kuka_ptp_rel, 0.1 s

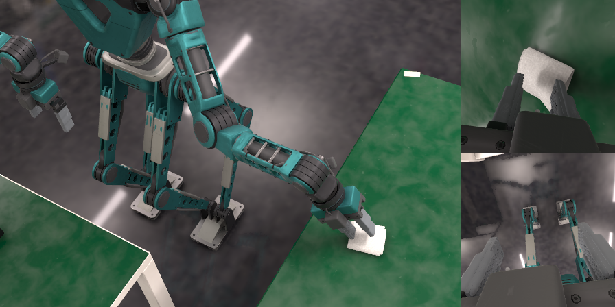R joints 94 11 -92 106 -87 87 -85, 345 29 907, 0 0 -100, 0 -100 0, 94. L joints 33 31 68 70 -36 -82 -61, 232 773 797, -15 48 -87, 25 -83 -50, 36. Torso joints 140. Camera 889 1021 1980, -47 -40 -79, -52 84 -12

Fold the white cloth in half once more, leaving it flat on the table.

L: PTP_REL {A1 -0.19, A2 0.08, A3 0.17, A4 -0.67, A5 0.10, A6 0.62, A7 0.28}
